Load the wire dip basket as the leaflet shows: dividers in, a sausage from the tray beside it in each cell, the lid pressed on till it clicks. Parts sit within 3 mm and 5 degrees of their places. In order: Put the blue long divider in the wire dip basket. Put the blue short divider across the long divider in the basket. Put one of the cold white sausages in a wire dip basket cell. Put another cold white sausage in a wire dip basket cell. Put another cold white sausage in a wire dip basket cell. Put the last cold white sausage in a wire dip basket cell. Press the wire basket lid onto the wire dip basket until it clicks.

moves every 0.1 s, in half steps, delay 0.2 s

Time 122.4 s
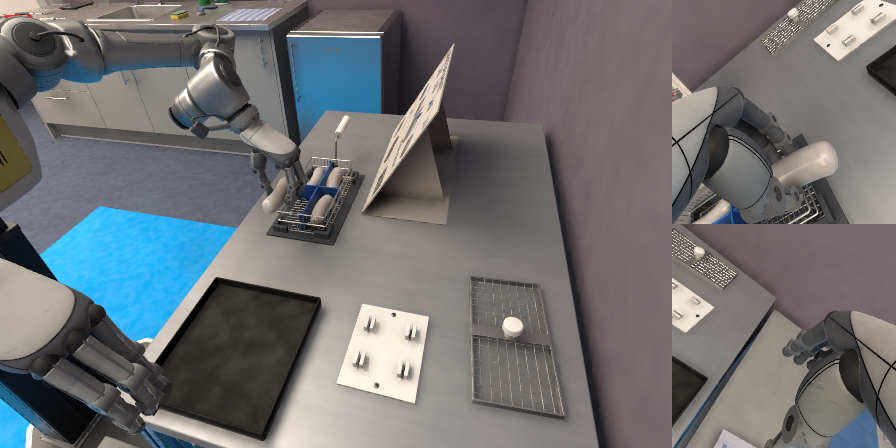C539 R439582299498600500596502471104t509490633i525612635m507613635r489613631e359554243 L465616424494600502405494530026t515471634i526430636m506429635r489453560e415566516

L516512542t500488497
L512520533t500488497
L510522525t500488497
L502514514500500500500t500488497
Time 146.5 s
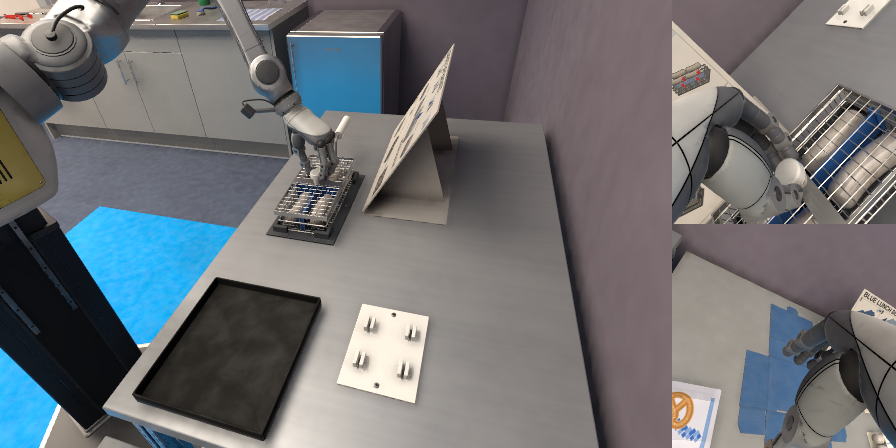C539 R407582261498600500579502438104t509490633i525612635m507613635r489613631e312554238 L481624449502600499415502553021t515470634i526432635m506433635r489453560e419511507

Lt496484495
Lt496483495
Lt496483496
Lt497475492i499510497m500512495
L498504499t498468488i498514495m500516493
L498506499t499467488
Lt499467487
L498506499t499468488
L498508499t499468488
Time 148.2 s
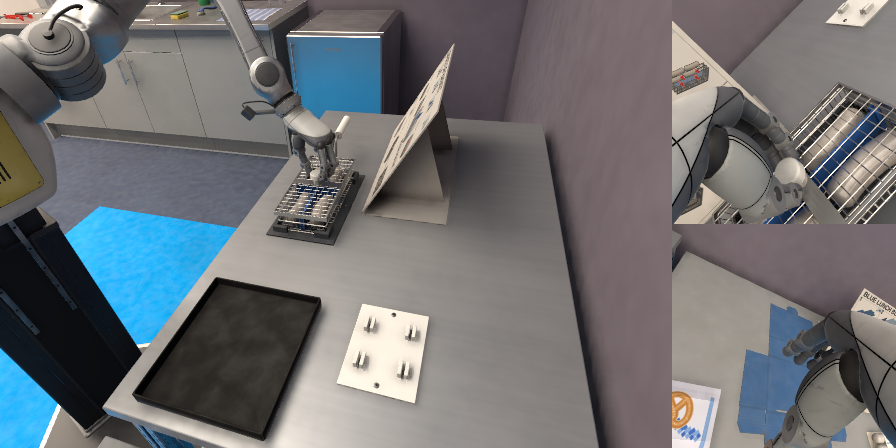C539 R407582261498600501579502438104t509490633i525612635m507613635r489613631e312554238 L481624449502600499415503553020t515469634i526433635m508433635r489453560e419512507

Lt504467487
Lt504467487
Lt504467487
L500514500t504467487
Lt504467487
L497516501t504467487
Lt504467487
L497518501t504467487
Lt504467487
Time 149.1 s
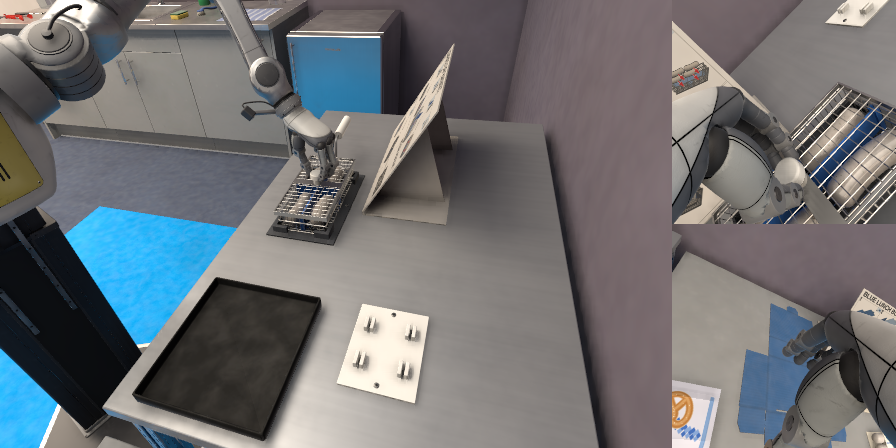C539 R407582261499600501579502438104t509490633i525612635m507613635r489613631e312554238 L481624449502600499415503553020t515469633i526433635m508433635r489453560e419512507

L497520501t504467487
Lt504467487
Lt504467488
Lt504467488
Lt504467488
L497516501t504467487
L497512501t504467487
L497508501t504467487
L497506501t504467487
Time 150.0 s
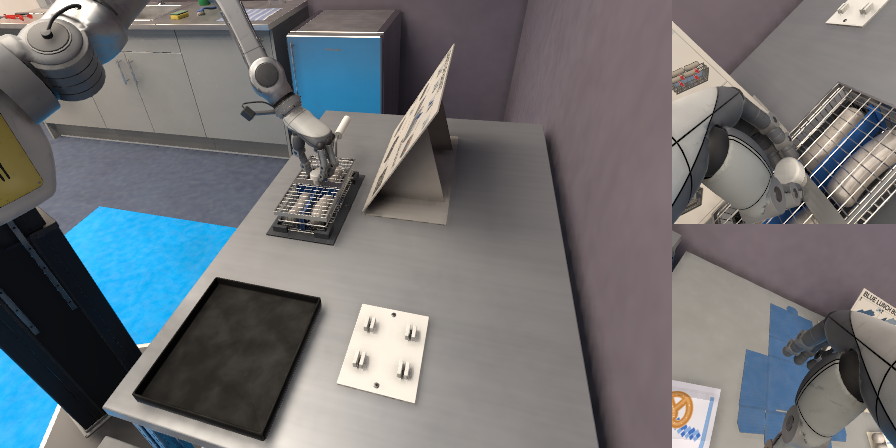C539 R407582261498600501579502438104t509490633i525612635m507613635r489613631e312555238 L481624449502600499415503553020t515469633i526433635m508433635r489453560e419512507

L497502501t504467487
L497500501t504467487
L497498501t504467488
L497496501t504467488m498516493
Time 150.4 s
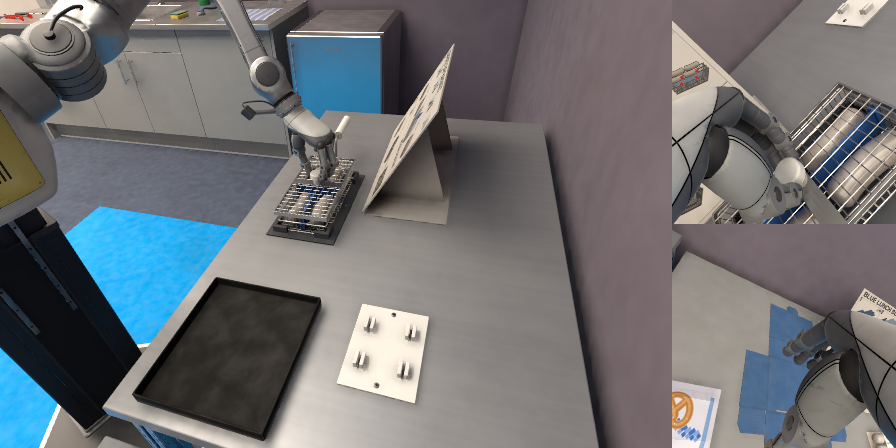C539 R407582261498600500579502438104t509490633i525612635m507613635r489613631e312554238 L481624449502600499415502553020t515469633i526433635m508433635r489453560e419512507

L497494501t504467487
L496492500t504468487i497516494
L497492501t503468487
L498490499t503468487
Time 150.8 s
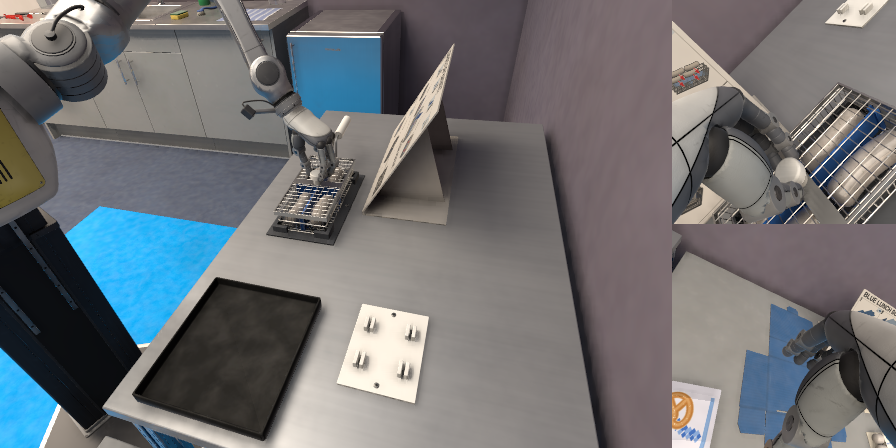C539 R408582261498600500579502438104t509490633i525612635m507613635r489613631e312554238 L481624449502600499415502553020t515469634i526432635m506433635r489453560e418511507

Lt503468487
L497492501t503468487
L497492501t503468487
Lt503468487
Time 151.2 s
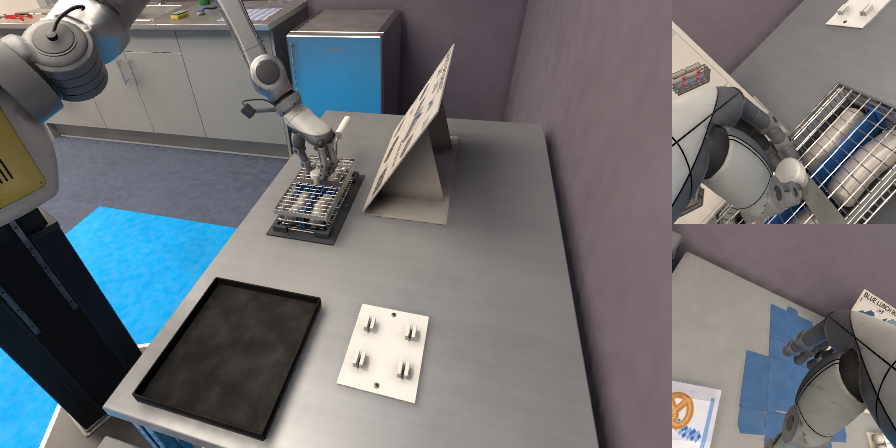C539 R408582261498600500579502438104t509490633i525612635m507613635r489613631e312554238 L481623449502600499415502553020t515469634i526432635m506433635r489453560e418511507

Lt503468487
Lt503468487
Lt503468487
L496496500t503468487
L496498500t503468487
L496498500t502468487
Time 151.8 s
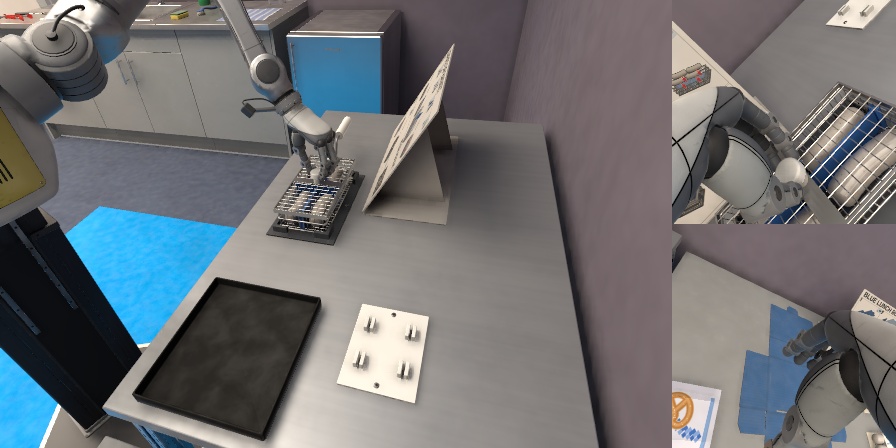C539 R408582261498600500579502438104t509490633i525612635m507613635r489613631e312554238 L481623449502600499415502553020t515469634i526432635m506433635r489453560e418511507

L497500501500502500500t502468487
L498500499t502468487
L498500499t502468487
Lt502468487
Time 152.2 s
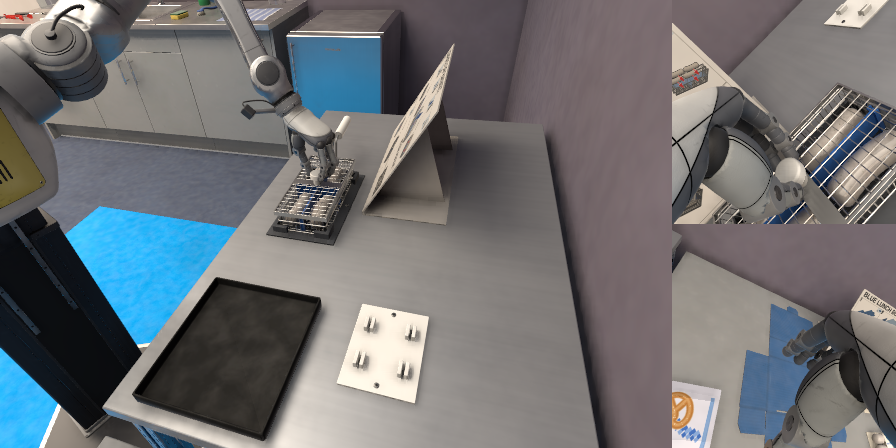C539 R407582261498600500579502438104t509490633i525612635m507613635r489613631e312554238 L481624449502600499416502554020t515469634i526432635m506433635r489453560e419512508

L497502501t502468487
Lt502468487
L497502501t502468487
Lt502468487
Lt502468487
Lt502468487
L497504501t500483495i498508497m500508496
Lt500499500i500501500m500501500
Lt500501500i500499500m500499500
hold
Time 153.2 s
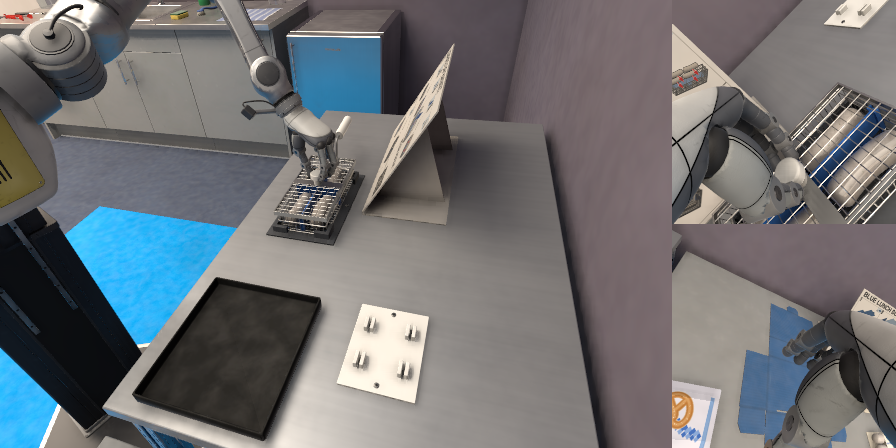C539 R407582261498600500579502438104t509490633i525612635m507613635r489613631e312554238 L481624449502600499416502554022t515470634i526432635m506432635r489453560e419512508

Lt500500499i500499500m500499500
L497500501i500499500m500499500
Lt499504500i500495500m500495500
Lt499507500i499491500m500490500r500502505
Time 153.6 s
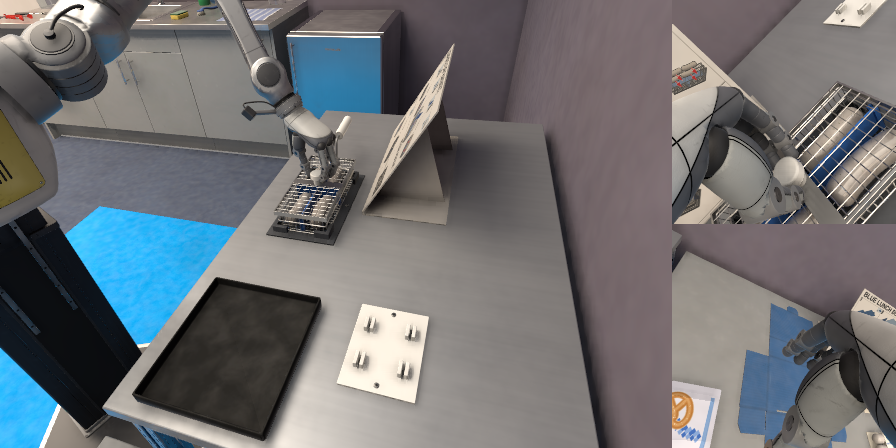C539 R407582261498600500579502438104t509490633i525612635m507613635r489613631e312554238 L481625449502600499416502554025t515472633i526430635m506430635r489453560e419512508

Lt498510501i499488500m501487500
Lt499508500i500490500m501489500r500501506
Li500495500m501494500r500501506
Lr500501505
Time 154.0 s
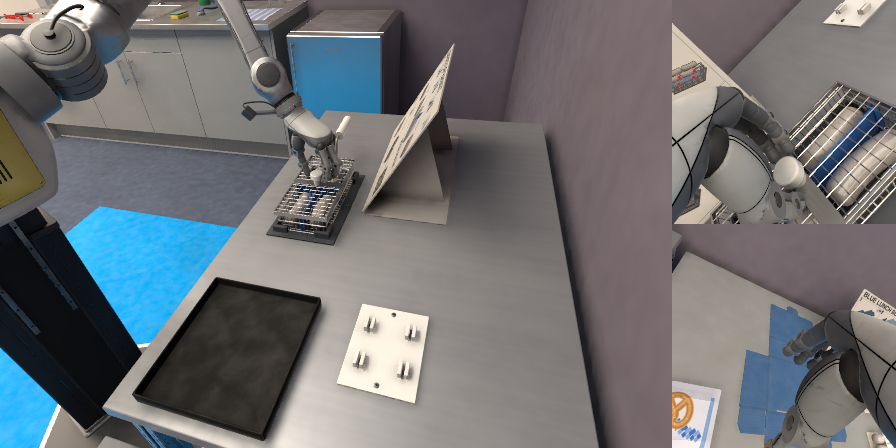C539 R407582261498600500579502438104t509490633i525612635m507613635r489613631e312554238 L481625449502600499416502554046t513480634i525418635m506418635r489455565e419512508

Lr500502504
Lr500501502
hold
hold
L498488499t499503500i500496500m500497500
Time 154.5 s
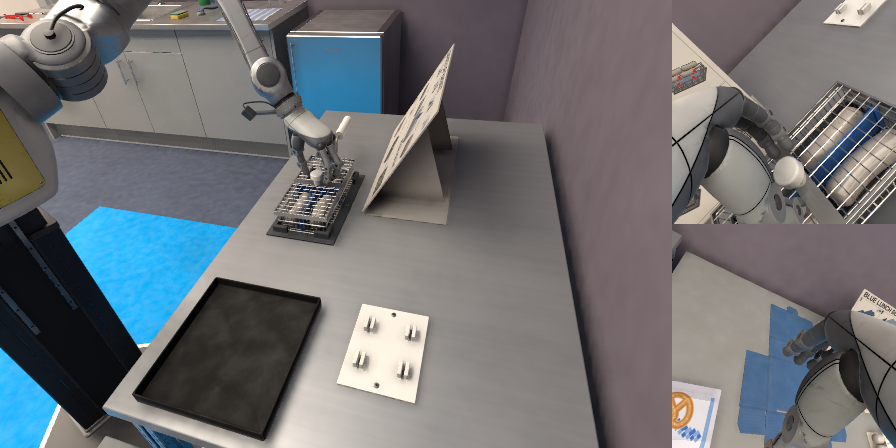C539 R407582261498600500579502438104t509490633i525612635m507613635r489613631e312554238 L481625449502600499416502554050t513482634i525417635m507416635r489457571e419512508

L496476498t499507500i500493500m500493500
L496468500t498510500i500490500m500490500
L496460498t498511500i500489500m500489500
L497452496t498511500i500489500m500489500
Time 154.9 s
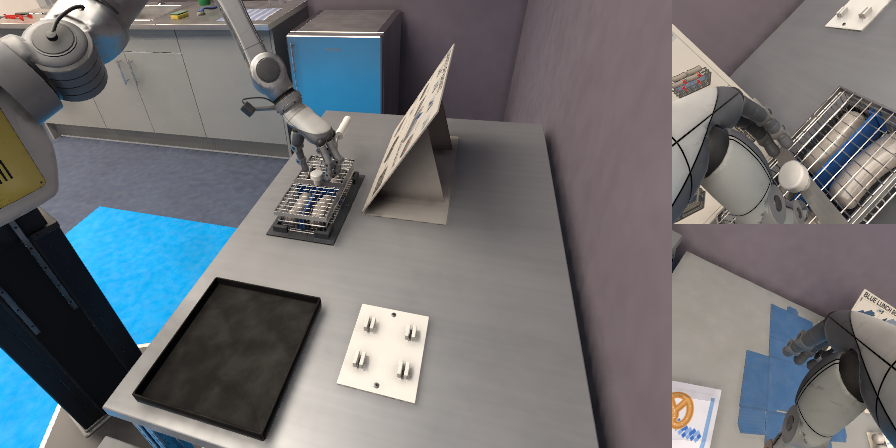C539 R407582261498600500579502438104t509490633i525612635m507613635r489613631e312554238 L481619449502600499416502554066t512490634i525408636m507408635r489457571e417509507

L499446497t498511500i500489500m500489500
L500438496t498511500i500489500m500489500
L501432494t498511500i500490500m500489500
L501422489t499508499i500495500m500492500
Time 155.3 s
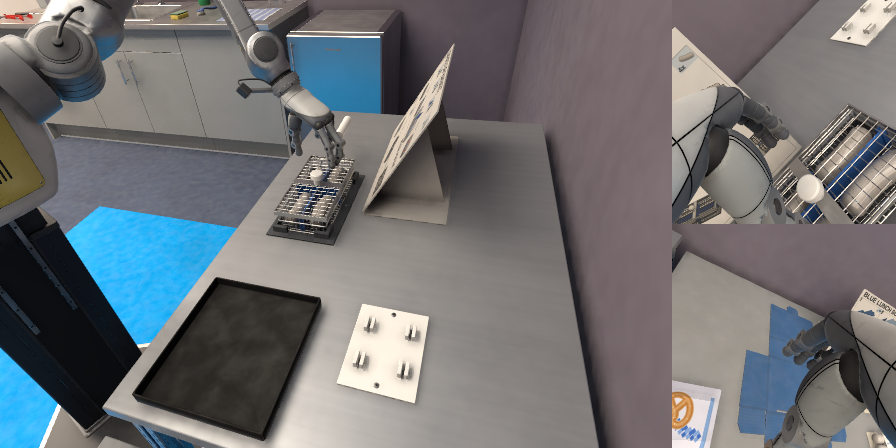C539 R407582261498600500579502438104t509490633i525612635m507613635r489613631e312554238 L481609448502600499416502554091t510502634i526395636m507396636r489457571e412500504

L503422486i500496499
L501450489m500498500
L500482496
hold
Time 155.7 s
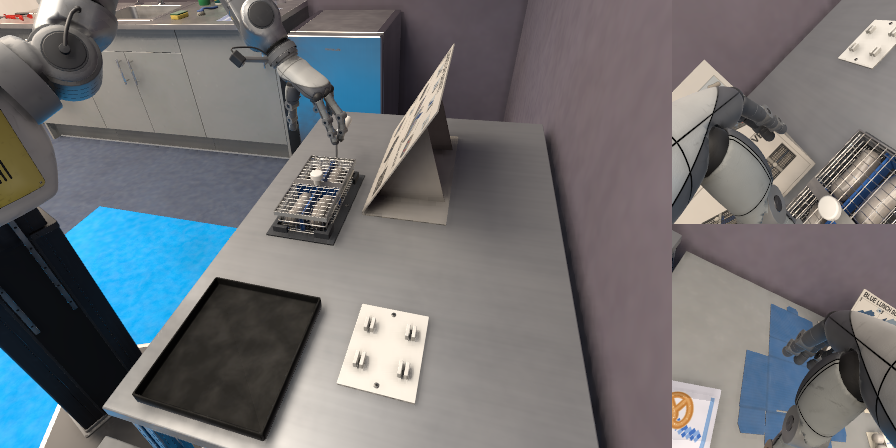C539 R407582261498600500579502438104t509490633i525612635m507613635r489613631e312554238 L482595446502600499416502554104t509510633i526388635m507388636r489457571e406489498

hold
hold
hold
hold
